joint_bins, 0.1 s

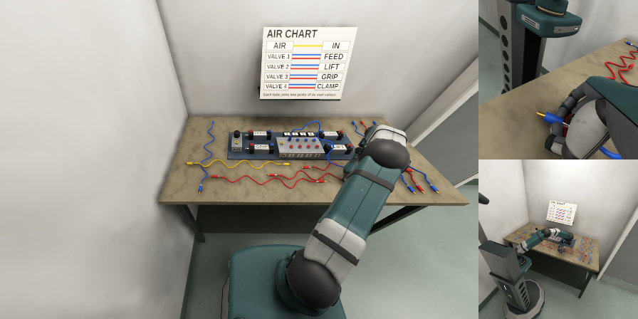R joints 40 55 63 102 -142, 415 -346 848, -36 -19 -92, -34 94 -6, 0, tips 17 35 105, 19 57 107, 6 44 68. Torso joints 524. Base. Head 0 49. Camera 18 172 1473, 66 0 -75, -1 -100 0

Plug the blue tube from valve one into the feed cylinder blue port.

128 128 128 128 128 0 128 128 128 128 128 128 128 128 126 128 128 128 128 128 128
